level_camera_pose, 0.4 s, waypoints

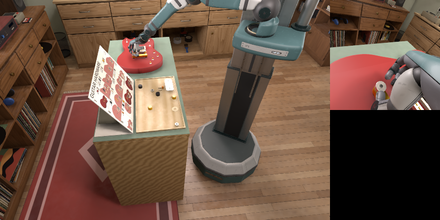R -236 808 1304, -23 95 -23, -66 2 75, 17, tips 17 23 107, 17 68 108, 6 43 74. Base. Camera 1728, -2 72 69, 100 2 0
R441702576477595477434502575017t500500500i500500500m500500500 B500500500

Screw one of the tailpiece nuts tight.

R441702578478595478434502575013t508501492i500500501m500500499
